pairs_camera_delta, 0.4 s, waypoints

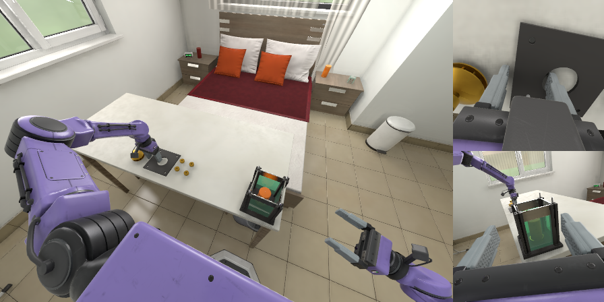R 330 227 460, -77 -51 37, 63 -60 49, 94. L -395 37 843, 0 63 77, 93 28 -23, 59. Base. Camera 689, 0 -63 -77

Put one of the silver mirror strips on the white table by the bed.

R: position x=+0 y=+0 z=+0 | L: position x=+4 y=-31 z=-40 grip=-4 | base forward=+0 left=+0 turn_left=+0.0
